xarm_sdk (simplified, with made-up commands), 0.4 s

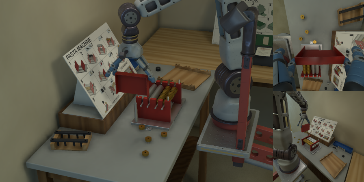R 675 219 249, 1 1 -100, 100 2 1, 126, tips 19 -94 135, 18 93 137, -18 77 144, -18 -71 147. Base. Camera 100 1615 976, 33 -82 -46, -94 -35 -5
arm.set_servo_cartesian([675.4, 219.0, 248.6, 179.2, -0.7, 91.2])
arm.set_gripper_position(850)
arm.move_thumb(18.5, -93.5, 135.5)
arm.move_index(18.4, 92.7, 136.7)
arm.move_middle(-18.4, 77.2, 144.2)
arm.move_ring(-18.4, -71.0, 147.4)
base.move(0.0, 0.0, 0.0)

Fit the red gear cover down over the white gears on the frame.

arm.set_servo_cartesian([676.9, 126.8, 290.6, 179.3, -0.1, 90.6])
arm.move_thumb(18.5, -93.3, 135.6)
arm.move_index(18.4, 91.9, 137.4)
arm.move_middle(-18.4, 67.8, 147.7)
arm.move_ring(-18.4, -62.9, 149.9)
base.move(-0.1, 0.0, 0.0)
